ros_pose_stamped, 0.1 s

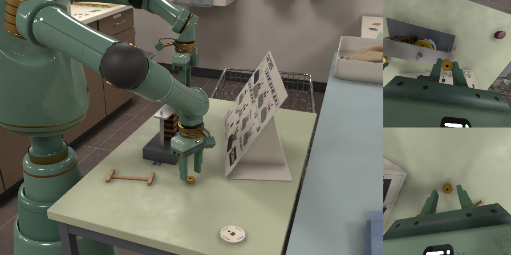R 413 -317 36, 0 0 -100, -83 -55 0, 46. L 464 -3 174, 0 0 -100, 55 83 0, 26. Base. Camera 189 -1278 662, 20 87 -44, 97 -23 0
right_pose: {position: {x: 0.4125, y: -0.3166, z: 0.0364}, orientation: {x: 0.881, y: -0.472, z: -0.002, w: 0.000}}
right_gripper: {position: 0.0458}
left_pose: {position: {x: 0.4640, y: -0.0029, z: 0.1741}, orientation: {x: -0.288, y: -0.958, z: -0.001, w: 0.001}}
left_gripper: {position: 0.0257}
base: {forward: 0.0000, left: 0.0000, turn_left: 0.000}

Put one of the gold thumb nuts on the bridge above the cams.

right_pose: {position: {x: 0.4125, y: -0.3165, z: 0.0364}, orientation: {x: 0.881, y: -0.472, z: -0.002, w: 0.000}}
left_pose: {position: {x: 0.4635, y: -0.0024, z: 0.1725}, orientation: {x: -0.288, y: -0.958, z: -0.001, w: 0.001}}
left_gripper: {position: 0.0135}
base: {forward: 0.0001, left: -0.0001, turn_left: 0.000}
